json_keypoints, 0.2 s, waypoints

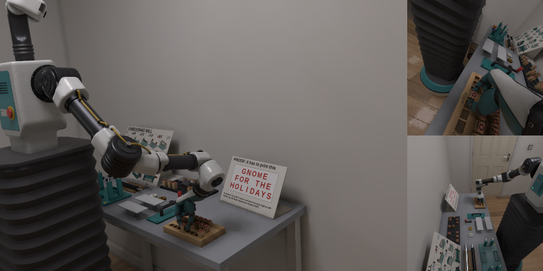R 243 -438 42, -21 2 -98, 10 100 0, 13, tips 15 27 124, 15 65 126, 6 46 63, -10 43 56, -22 42 50. Base. Camera -597 -1271 595, 75 63 -20, 63 -77 -8
{"arm": {"points": [268.3, -439.9, 159.3, 241.7, -454.1, 42.0, 244.9, -421.4, 41.9], "thumb": [15.0, 27.2, 124.1], "index": [15.0, 64.6, 125.6], "middle": [6.3, 45.6, 63.0], "ring": [-10.1, 43.4, 55.8], "little": [-22.0, 41.8, 50.5]}, "base": [0.0, 0.0, 0.000]}

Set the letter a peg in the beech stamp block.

{"arm": {"points": [267.8, -439.5, 159.7, 241.2, -453.8, 42.4, 244.4, -420.9, 42.3], "thumb": [14.9, 26.7, 124.1], "index": [14.8, 66.1, 125.5], "middle": [6.3, 43.6, 68.7], "ring": [-10.1, 40.3, 60.4], "little": [-21.5, 40.2, 55.1]}, "base": [-0.1, -0.6, 0.000]}
